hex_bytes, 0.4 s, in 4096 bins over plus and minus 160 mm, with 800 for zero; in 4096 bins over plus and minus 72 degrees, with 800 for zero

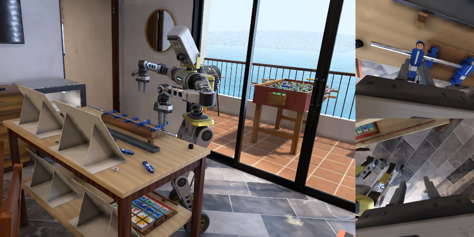R -261 423 2147, 0 100 0, -77 0 64, 46. L -67 504 1578, 0 100 -1, -80 0 60, 27. Base. Camera 610, 1 29 96, 100 -5 0

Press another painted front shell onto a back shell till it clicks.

8008008008008008009537B98327FB7F87FB837FFE800800800
